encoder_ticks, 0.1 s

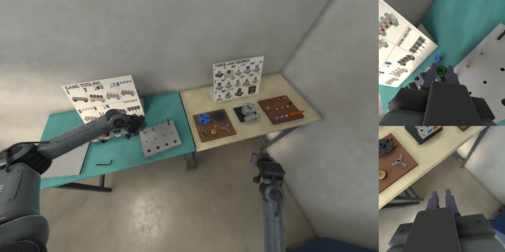R joints -3 12 -3 112 -2 -72 9, 531 -294 984, 61 -11 -79, -4 -99 11, 20. L joints 49 62 -67 98 -49 -51 77, 568 426 996, 54 32 -78, -27 -81 -52, 27. Torso joints 557. Base. Head 15 60. Camera 225 17 1674, 49 13 -86, 26 -97 0
2016,2179,2015,3321,2027,1232,2155,20,2608,2748,1285,3160,1492,1463,2922,27,557,0,0,2048,2218,2725

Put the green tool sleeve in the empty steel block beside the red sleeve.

2017,2180,2013,3321,2028,1232,2156,20,2605,2793,1239,3226,1548,1436,2791,0,557,0,0,2048,2217,2725
